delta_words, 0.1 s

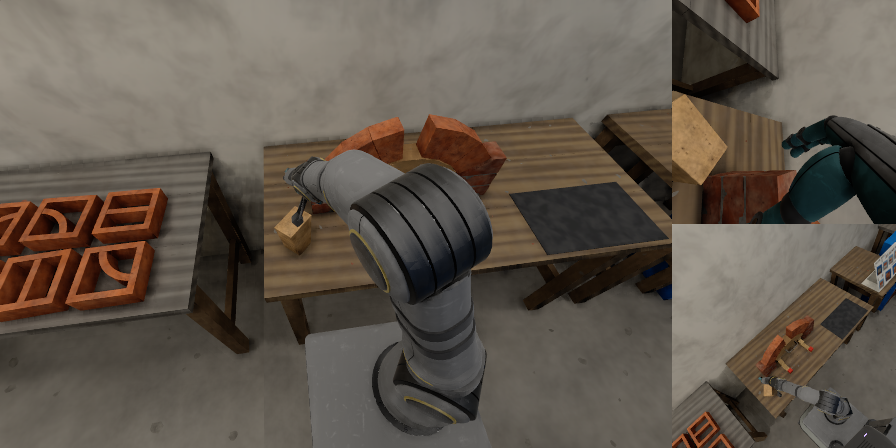R -75 552 486, 25 91 33, -73 -4 68, 80, tips 13 -7 104, 18 85 105, 4 86 105. Base. Head -8 55. Camera 772, 0 82 57, 100 0 0

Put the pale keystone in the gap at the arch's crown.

R left 43 down 24 near 31 tipaway 4 ccw 7 tipright 6 close 1t500501500i500500500m500500500
